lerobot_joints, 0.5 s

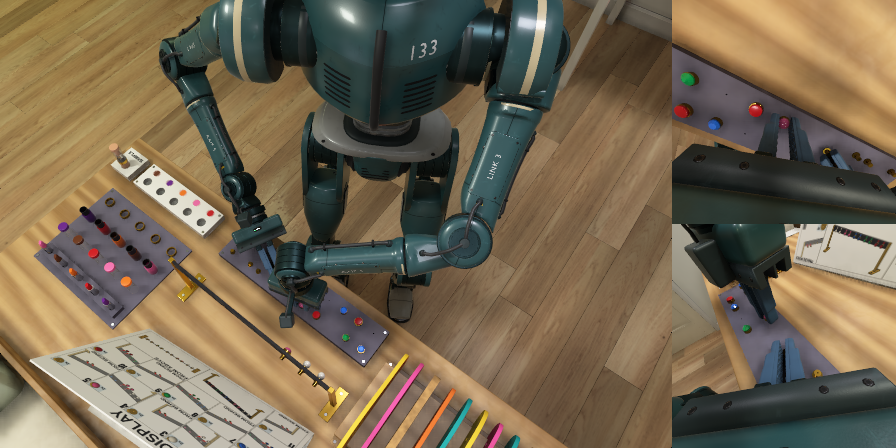R joints -34 44 -24 112 -31 -1 -129, 294 -184 19, 71 51 -48, 58 -81 0, 6. L joints 54 -7 -97 70 56 -77 -110, 350 -116 13, 1 -1 -100, -23 -97 1, 15. Torso joints 479. Base. Camera 698 47 1037, -47 -10 -88, -17 99 -3
{"right_j1.pos": -34.1, "right_j2.pos": 43.7, "right_j3.pos": -23.8, "right_j4.pos": 111.7, "right_j5.pos": -30.6, "right_j6.pos": -1.2, "right_j7.pos": -129.3, "right_grip.pos": 6, "left_j1.pos": 54.5, "left_j2.pos": -6.9, "left_j3.pos": -96.8, "left_j4.pos": 70.2, "left_j5.pos": 56.5, "left_j6.pos": -76.8, "left_j7.pos": -110.3, "left_grip.pos": 14, "t1.pos": 478.5, "forward.pos": 0.0, "left.pos": 0.0, "turn_left.pos": 0.0}

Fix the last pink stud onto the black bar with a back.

{"right_j1.pos": -34.4, "right_j2.pos": 44.6, "right_j3.pos": -23.8, "right_j4.pos": 112.9, "right_j5.pos": -30.3, "right_j6.pos": -2.0, "right_j7.pos": -128.9, "right_grip.pos": 3, "left_j1.pos": 56.7, "left_j2.pos": 1.6, "left_j3.pos": -97.3, "left_j4.pos": 89.9, "left_j5.pos": 43.5, "left_j6.pos": -74.5, "left_j7.pos": -95.5, "left_grip.pos": 0, "t1.pos": 478.5, "forward.pos": 0.0, "left.pos": 0.1, "turn_left.pos": 0.0}
